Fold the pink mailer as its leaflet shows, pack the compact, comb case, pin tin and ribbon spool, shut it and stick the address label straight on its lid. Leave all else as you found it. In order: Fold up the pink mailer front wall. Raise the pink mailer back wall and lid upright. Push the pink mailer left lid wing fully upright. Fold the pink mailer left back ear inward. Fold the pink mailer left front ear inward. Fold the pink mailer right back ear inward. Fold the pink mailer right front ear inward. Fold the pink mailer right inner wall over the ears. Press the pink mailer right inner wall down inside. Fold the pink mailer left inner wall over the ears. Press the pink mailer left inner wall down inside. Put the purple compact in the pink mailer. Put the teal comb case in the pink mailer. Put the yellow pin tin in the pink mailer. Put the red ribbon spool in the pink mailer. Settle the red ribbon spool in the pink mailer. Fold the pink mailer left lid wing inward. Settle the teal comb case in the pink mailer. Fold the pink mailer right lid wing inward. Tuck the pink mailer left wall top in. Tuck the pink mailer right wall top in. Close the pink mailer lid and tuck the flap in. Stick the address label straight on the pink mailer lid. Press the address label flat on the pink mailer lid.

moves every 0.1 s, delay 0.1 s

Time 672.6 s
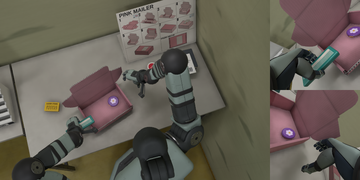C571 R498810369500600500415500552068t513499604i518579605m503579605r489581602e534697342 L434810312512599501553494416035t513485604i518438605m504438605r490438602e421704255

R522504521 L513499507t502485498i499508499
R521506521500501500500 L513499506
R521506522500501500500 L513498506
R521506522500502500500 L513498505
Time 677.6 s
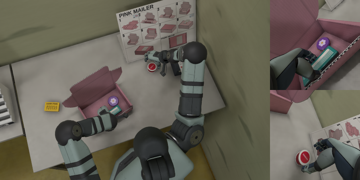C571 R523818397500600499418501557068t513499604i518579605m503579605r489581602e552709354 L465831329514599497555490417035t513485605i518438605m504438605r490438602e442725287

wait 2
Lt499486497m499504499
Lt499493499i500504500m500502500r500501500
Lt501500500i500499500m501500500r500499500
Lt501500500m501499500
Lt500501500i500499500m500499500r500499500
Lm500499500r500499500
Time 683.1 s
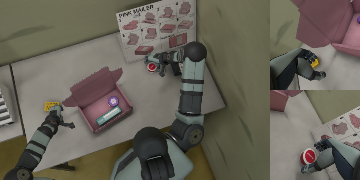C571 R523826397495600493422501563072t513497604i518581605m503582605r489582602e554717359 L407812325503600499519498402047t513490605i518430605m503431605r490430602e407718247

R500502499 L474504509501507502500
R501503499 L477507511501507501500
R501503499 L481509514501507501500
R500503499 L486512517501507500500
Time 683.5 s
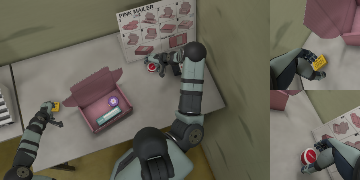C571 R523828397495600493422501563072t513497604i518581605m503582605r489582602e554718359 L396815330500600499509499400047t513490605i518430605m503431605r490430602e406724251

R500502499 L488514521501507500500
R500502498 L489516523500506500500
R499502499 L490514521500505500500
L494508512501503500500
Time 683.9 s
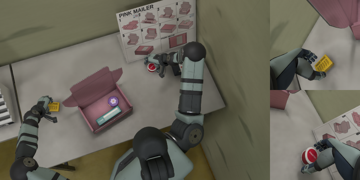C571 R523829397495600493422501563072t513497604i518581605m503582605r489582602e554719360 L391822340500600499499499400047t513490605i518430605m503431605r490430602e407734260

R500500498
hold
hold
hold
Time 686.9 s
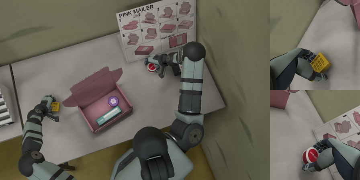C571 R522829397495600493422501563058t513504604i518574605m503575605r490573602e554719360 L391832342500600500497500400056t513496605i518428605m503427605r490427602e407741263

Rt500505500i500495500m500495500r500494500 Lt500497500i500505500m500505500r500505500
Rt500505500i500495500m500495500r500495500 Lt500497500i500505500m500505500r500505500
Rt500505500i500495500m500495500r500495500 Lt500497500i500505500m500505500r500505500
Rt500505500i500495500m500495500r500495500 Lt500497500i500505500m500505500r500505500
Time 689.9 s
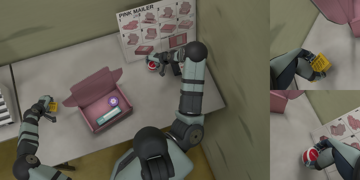C571 R523822396495600493422501563041t512512605i518565605m503566605r489560602e554713357 L392820337499600500490500400041t513491604i517437605m503437605r489437602e406731257

R497490494 L505487474500512500500
R494493489 L506487475500513500500
R494494487 L510488478500513500500
R494495487 L515491482500513500500
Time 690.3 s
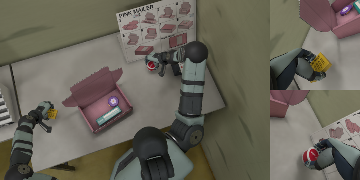C571 R521819393495600493422501563041t512512605i518565605m503566605r489560602e553709355 L394815327499600500472500404041t513491604i517437605m503437605r489437602e404725249

R494495488 L521493486500514500500
R494495488500501501500 L525493488500514499500
R493494488 L527492489499514499500
R493494488 L527492489500514500500
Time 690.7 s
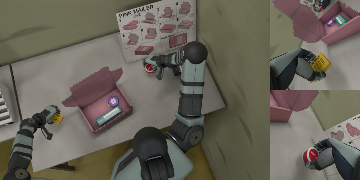C571 R518817388494600493423500563041t512512605i518565605m503566605r489560602e552706353 L404812322500600500453500412041t513491604i517437605m503437605r489437602e405720247

R494495488 L527493490500514500500
R494495487 L528494490500514500500
R494495488 L528494494500513500500
R494495489 L527495499500511500500
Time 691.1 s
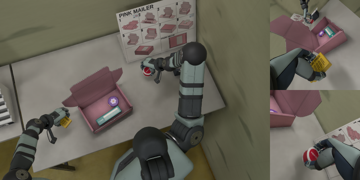C571 R515815383494600493423500563041t512512605i518565605m503566605r489560602e550704351 L416810318499600500436500423041t513491604i517437605m503437605r489437602e408716247

R494495489 L526496505500509500500e505500511
R494495488 L525498509500507500500
R494495488 L525500511500506499500
R494495488 L525500512500506499500
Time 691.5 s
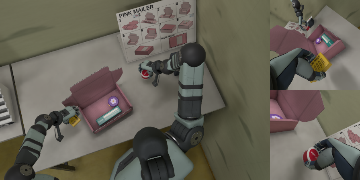C571 R512813379494600493423500563041t512512605i518565605m503566605r489560602e548701349 L427809322499600500427500431041t513491604i517437605m503437605r489437602e410715252

R493495488 L525500512500507500500
R492495488 L524500512500507500500
R492495488 L526500512500506500500
R492496488 L527499512500506500500
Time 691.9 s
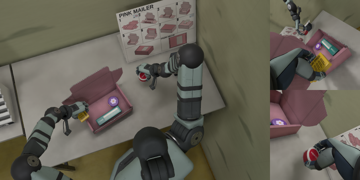C571 R509812374494600493423500563041t512512605i518565605m503566605r489560602e545699346 L438809328500600500421500439041t513491604i517437605m503437605r489437602e414716259

R493496488 L525502511501505500500
R493496488t501515498i500492499 L521507511501504500500
R493496488500501500500 L514515509
R492496488 L507522507500501500500
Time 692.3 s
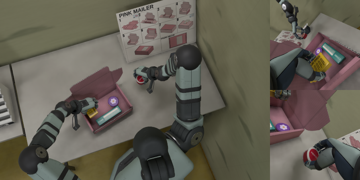C571 R506810370494600493423500564041t513512605i518565605m503566605r489560602e543697344 L447813333500600500418500443041t513491604i517437605m503437605r489437602e418719267

R492496489 L502526504
R492496489 L499528501
R492495488 L500529499
R493496488 L500527499
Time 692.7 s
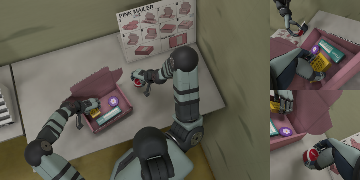C571 R502809365494600493423500564041t513512605i518565605m503566605r489560602e539695342 L447825334500600500417500444041t513491604i517437605m503437605r489437602e418728272

R496497492 L500517499
hold
hold
hold
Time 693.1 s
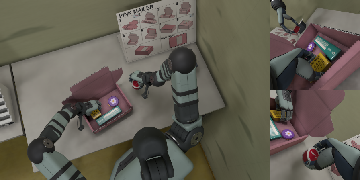C571 R501808364494600493423500564041t513512605i518565605m503566605r489560602e538694341 L447830334500600500417500444041t513491604i517437605m503437605r489437602e418731273

hold
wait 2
L500498499
hold
hold
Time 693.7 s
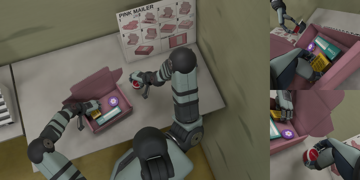C571 R501808364494600493423500564041t513512605i518565605m503566605r489560602e538694341 L447829334499600500417500444041t513491604i517437605m503437605r489437602e418731273

hold
L500501499
L500502499
L500503500
L500503500
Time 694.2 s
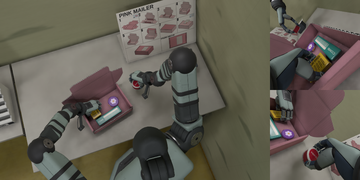C571 R501808364494600493423500564041t513512605i518565605m503566605r489560602e538694341 L447830334500600500417500444041t513491604i517437605m503437605r489437602e418732273

L500503499
L500503499
hold
hold
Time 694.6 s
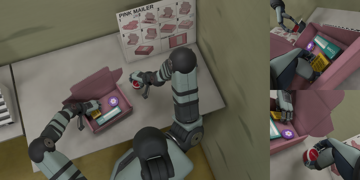C571 R501808364494600493423500564041t513512605i518565605m503566605r489560602e538694341 L447832335500600500417500444041t513491604i517437605m503437605r489437602e418733274

hold
L501500499t499492499i500505499m500503499r500501500
Lt500501500i500501500m500501500r501500500
Li500499500m500499500r500499500
hold
Lt500499500i500498500m500498500r500498500
Lt500501500m500498500r500498500
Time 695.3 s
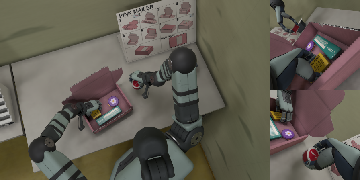C571 R501808364494600493423500564041t513512605i518565605m503566605r489560602e538694341 L447832335500600500417500444045t512494604i517436605m503436605r489435602e418733274

Lt500504500i500495500m500495500r500495500
Lt500505500i500491500m500491500r500491500
Lt500503500m500493500
Lt500499500i500496500
hold
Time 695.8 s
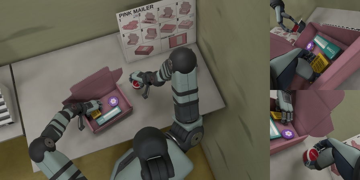C571 R501808364494600493423500564041t513512605i518565605m503566605r489560602e538694341 L447832335500600500417500444057t512498604i517428606m503428605r489428602e418733274

L501500500t500497500
hold
hold
hold
L502488499e498495496
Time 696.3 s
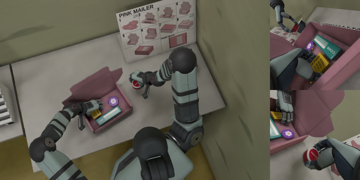C571 R501808364494600493423500564041t513512605i518565605m503566605r489560602e538694341 L447832335500600500417500444055t512495604i517427606m503427605r489426602e419733274

L503477498
R500499498 L502473497
L502474496
L501473496
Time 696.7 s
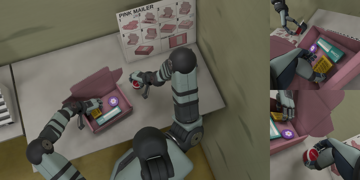C571 R501808364494600493423500564041t513512605i518565605m503566605r489560602e538694340 L448823335499600500417500444055t512495604i517427606m503427605r489426602e418726271

L500473495
L500473496
L500475498
L500484498
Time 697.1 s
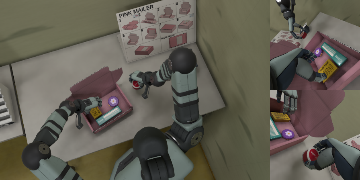C571 R501808364494600493423500564041t513512605i518565605m503566605r489560602e538694340 L448812333499600500417500444055t512495604i517427606m503427605r489426602e419718267

hold
hold
hold
hold
hold
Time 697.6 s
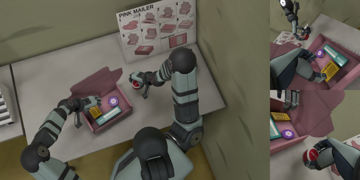C571 R501808364494600493423500564041t513512605i518565605m503566605r489560602e538694340 L448810333499600500417500444055t512495604i517427606m503427605r489426602e419717266

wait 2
R491499494 L493499495501499498500t500496500i500502500m500504500r500504500
R481499489 L485497490503499497500t500494500i500506500m500505500r500505500
R476500485 L480497487503498496500i500509500m500505500r500505500
R475500484 L481496487503498496500t500495500i500504500m500505500r500505500
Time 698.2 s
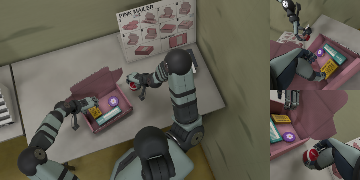C571 R494808360494600493423500564041t513512605i518565605m503566605r489560602e531694338 L443809331503600503418504442045t513490604i517432606m503432606r489431602e415717261

R477500486 L483496487503498496500t500496500i500504500m500505500r500505500
R479500487 L484496488503498496500t500499500i500502500m500501500
R479499487 L484496488503498496500t500495499i500505499m500501499
R479498487 L483496488503499496500t500499500i500501500m500501500
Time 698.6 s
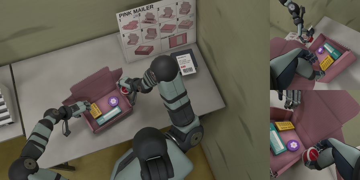C571 R485809355494600493423500564041t513512605i518565605m503566605r489560602e521694332 L436807326509599507421512440037t513486604i517437605m503435605r489436602e410719254

R479498487 L483495488504499496500t500499500i500501500
R479498488 L483494488503498496500i500499500
R479498488t502515498i499492499m501495499r500497499 L484494488503498496500i500499500
R479499487500499500500 L483495489503498496500
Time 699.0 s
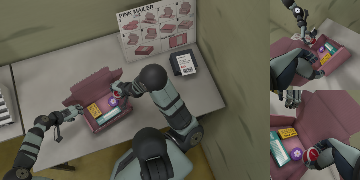C571 R475808350494600493423500564041t513512605i518565605m503566605r489560602e512694324 L428805321515598513423520439036t513485604i517437605m503436605r489436602e405720246

R479501486e486503487 L483497492504498495500
R479502486e490504494 L482499496505498494500
R480503488e493505500 L482500500506498493500
R480504490e493506503 L483501503507498492500
